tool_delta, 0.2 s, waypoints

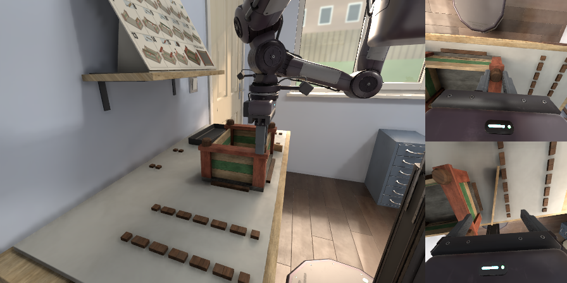R 186 170 782, 0 100 0, 45 0 89, 110. L 118 187 466, 1 100 1, -38 1 -92, 27. Camera 323, -1 34 94, 100 3 0

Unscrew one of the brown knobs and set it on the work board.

R500500500500500500500 L500500500500500500497
